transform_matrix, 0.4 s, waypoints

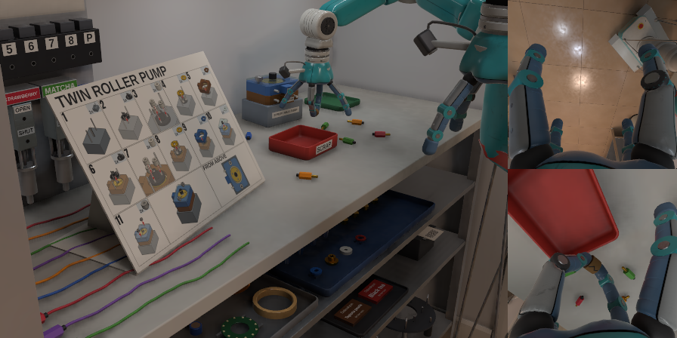R 387 -492 81, -1 -1 -100, -55 -83 1, 8, tips 0 -11 123, 86 0 116, 0 10 124, -86 0 116. L 418 280 265, 0 0 -100, 0 -100 0, 126, tips 0 73 123, 73 0 123, 0 -73 123, -73 0 123. Base. Camera 808 845 484, -18 -91 -37, -98 19 1
right matrix: 0.835 -0.551 -0.008 0.387 -0.551 -0.834 -0.008 -0.492 -0.002 0.011 -1.000 0.081; gripper: 0.008; thumb: 0.000 -0.011 0.123; index: 0.086 0.000 0.116; middle: 0.000 0.010 0.124; ring: -0.086 0.000 0.116
left matrix: 1.000 0.001 -0.001 0.418 0.001 -1.000 0.000 0.280 -0.001 0.000 -1.000 0.265; gripper: 0.126; thumb: 0.000 0.073 0.123; index: 0.073 0.000 0.123; middle: 0.000 -0.073 0.123; ring: -0.073 0.000 0.123
base: 0.000 0.000 0.000

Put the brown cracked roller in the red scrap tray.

right matrix: 0.663 -0.749 -0.004 0.427 -0.749 -0.663 -0.003 -0.444 0.000 0.005 -1.000 0.069; gripper: 0.000; thumb: 0.000 -0.006 0.121; middle: 0.000 0.004 0.121
left matrix: 1.000 0.001 -0.002 0.418 0.001 -1.000 -0.001 0.280 -0.002 0.001 -1.000 0.265
